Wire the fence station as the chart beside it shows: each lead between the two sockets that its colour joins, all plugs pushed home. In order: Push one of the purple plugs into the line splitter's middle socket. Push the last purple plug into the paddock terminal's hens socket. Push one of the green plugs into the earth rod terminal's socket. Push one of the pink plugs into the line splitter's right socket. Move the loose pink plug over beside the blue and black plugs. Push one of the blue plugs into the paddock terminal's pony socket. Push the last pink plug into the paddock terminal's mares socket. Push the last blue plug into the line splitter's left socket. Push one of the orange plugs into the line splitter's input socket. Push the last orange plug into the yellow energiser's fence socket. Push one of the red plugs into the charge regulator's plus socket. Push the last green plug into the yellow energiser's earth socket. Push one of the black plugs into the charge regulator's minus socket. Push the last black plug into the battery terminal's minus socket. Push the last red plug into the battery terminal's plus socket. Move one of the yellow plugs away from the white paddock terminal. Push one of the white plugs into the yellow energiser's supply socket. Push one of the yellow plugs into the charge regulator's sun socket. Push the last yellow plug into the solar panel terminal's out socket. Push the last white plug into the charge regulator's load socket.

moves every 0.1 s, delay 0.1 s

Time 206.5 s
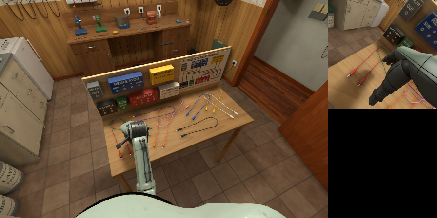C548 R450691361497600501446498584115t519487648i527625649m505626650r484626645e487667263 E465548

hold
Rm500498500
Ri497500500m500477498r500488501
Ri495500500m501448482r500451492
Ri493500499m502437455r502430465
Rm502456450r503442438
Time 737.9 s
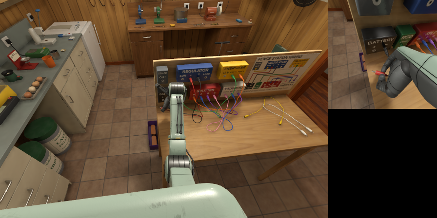C548 R500674404456589494555533577000t523541628i525567631m508554578r487551570e512642302 E583548

R500500500504503498500
R500500500506505497500
R499500501508507496500
R499500501509509495500t501504499i501496499
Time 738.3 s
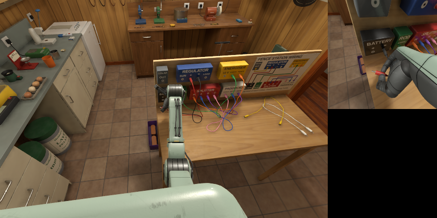C548 R500674405458591502560526576000t523541628i525567631m508554578r487551570e511645299 E583548

R499500501510510494500
R498500502510510494500
R498500502510511494500t501505498i501495498m500500499r500500499
R498501502509511494500t501506497i501495497
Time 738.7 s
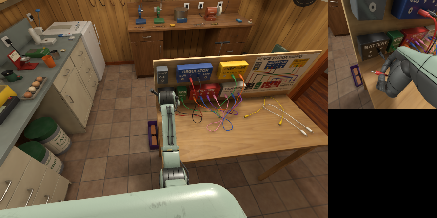C548 R500675407468592520572510569000t523541628i525567632m508554578r487551570e507650293 E583548

R498501503509511494500i501494497m500500498r500500498
R498501503509512494500i500495497
R498501503507513494500i500494497
R498501504506513493500t501507497i501494497
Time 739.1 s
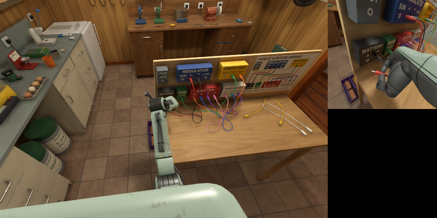C548 R501675410481591537583494555000t523541628i525566631m508554576r487551568e502653288 E583548

R497501505506513493500t500508496i501493496r500501500
R497502505505513494500
R498502505504514495500t501507497i501494497
R498502504503514495500t501505498i501496498
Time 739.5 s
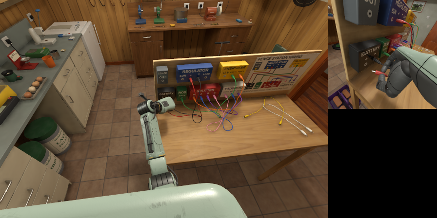C548 R501675413498588547591482537000t523541628i525566631m508554576r487552568e497652289 E583548

R498503504502514495500t501503499i501497499r500499500
R498503504501514495500t501504498i501496498m500500501r500499501
R498504504501513496500t500504498i500497498
R498504504501512497500
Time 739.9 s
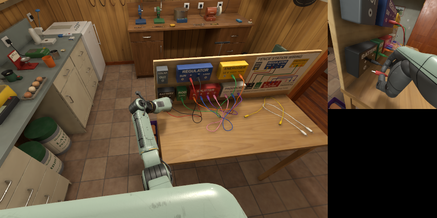C548 R501677415515586549595474516000t523541628i525566631m508554576r487551568e491646295 E583548

R499503506500510498500i500496498
R498502509500507498500i501497499
R498501509500504499500
R498500509m500500501r500500501
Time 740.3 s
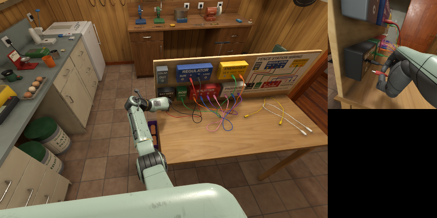C548 R501678418526585546595470501000t523541628i525567631m508554577r487551569e487637304 E583548

R500499507i500496498
R500499504
hold
Rm500500501
